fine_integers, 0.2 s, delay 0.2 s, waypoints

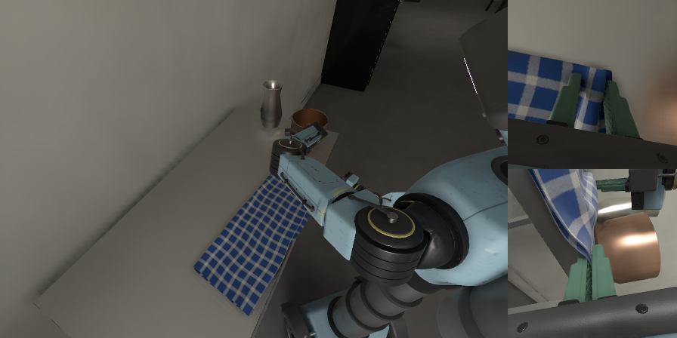R 470 -19 1, 91 41 0, 0 0 100, 3. L 597 116 17, 37 29 -88, 63 -78 1, 26. Camera -74 482 743, 65 -20 -73, -30 -96 -1
46960,-1926,79,9742,15128,15188,278,59653,11641,1745,-27359,-9668,-6930,2555

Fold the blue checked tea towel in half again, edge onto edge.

46976,-1996,78,9687,15218,15236,0,59139,12008,1345,-27464,-9545,-6843,1391
